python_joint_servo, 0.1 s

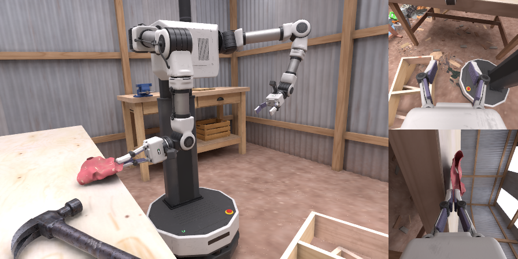R joints 84 2 88 82 83 94, 472 -476 803, 9 -99 -12, 1 -12 99, 2. L joints 105 51 119 58 -44 -11, 340 253 852, 15 -89 -43, -99 -17 0, 70. Torso joints 702. Camera 1146 -615 1035, -84 49 -22, 51 86 -6
right.servo_j([1.465, 0.037, 1.529, 1.437, 1.450, 1.642])
right.gripper.move(0.002)
left.servo_j([1.834, 0.894, 2.082, 1.018, -0.760, -0.197])
left.gripper.move(0.070)
torso.move(0.702)

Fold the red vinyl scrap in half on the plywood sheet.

right.servo_j([1.550, 0.089, 1.618, 1.473, 1.312, 1.645])
right.gripper.move(0.000)
left.servo_j([1.835, 0.894, 2.083, 1.019, -0.758, -0.197])
